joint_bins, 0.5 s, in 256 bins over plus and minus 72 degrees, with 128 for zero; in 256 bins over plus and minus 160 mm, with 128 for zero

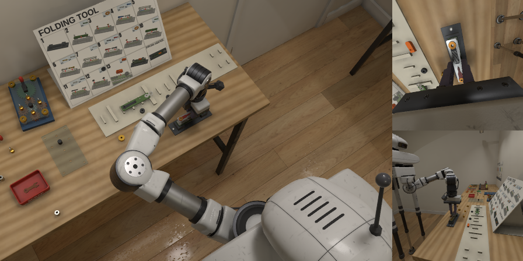R joints -42 107 92 109 74 83 -158, 696 -112 911, 0 0 -100, -100 -4 0, 19. Torso joints 584. Base. Camera 194 325 2143, 32 -30 -90, -52 -85 10

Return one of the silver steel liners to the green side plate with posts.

128 128 128 128 128 128 128 33 128 128 128 128
